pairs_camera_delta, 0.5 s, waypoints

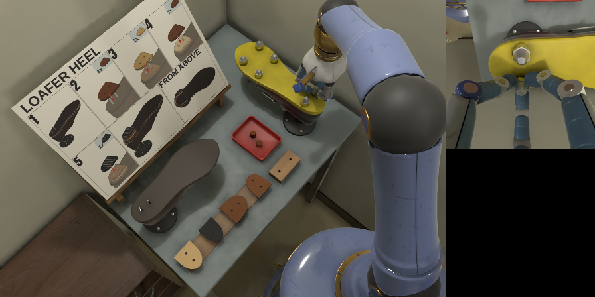R 222 -141 980, 5 40 92, -30 -87 39, 13, tips 0 -14 147, 14 6 146, -10 9 146. Base. Camera 1008, -5 -40 -92

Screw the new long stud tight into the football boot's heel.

position x=+0 y=+0 z=+0 rotation rx=+0.3 ry=+4.3 rz=+8.7 grip=-13 thumb thumb_x=+0 thumb_y=+11 thumb_z=-5 index index_x=-16 index_y=-4 index_z=-7 middle middle_x=+9 middle_y=-12 middle_z=-7
